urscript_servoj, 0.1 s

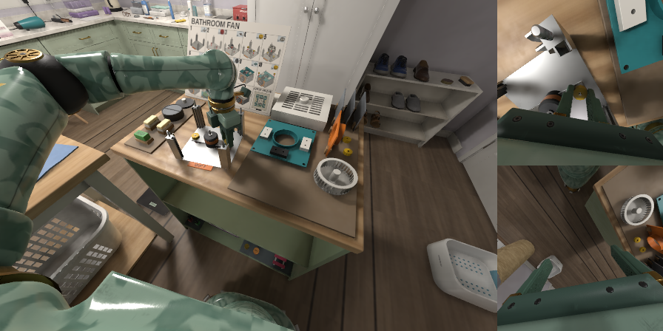R joints 150 67 -107 108 -120 142 -163, 418 -359 1114, 0 0 -100, 50 87 0, 110. L joints 109 35 -101 90 126 -100 41, 559 184 895, 0 0 -100, -70 -72 0, 24. Torso joints 234. Base. Head 14 51. Camera 186 19 1262, 61 16 -78, 25 -97 0
servoj([2.6201, 1.1773, -1.8752, 1.8874, -2.0880, 2.4717, -2.8425]) # right
rq_move(0) # right
servoj([1.8997, 0.6188, -1.7562, 1.5768, 2.1978, -1.7423, 0.7077]) # left
rq_move(199) # left
set_torso([0.234])
set_base([0.000, 0.000, 0.0000])
set_head([0.2490, 0.8872])

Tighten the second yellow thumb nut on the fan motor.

servoj([1.8945, 0.6181, -1.7478, 1.5734, 2.1981, -1.7506, 0.6664]) # left
rq_move(254) # left
set_base([0.000, 0.000, -0.0002])
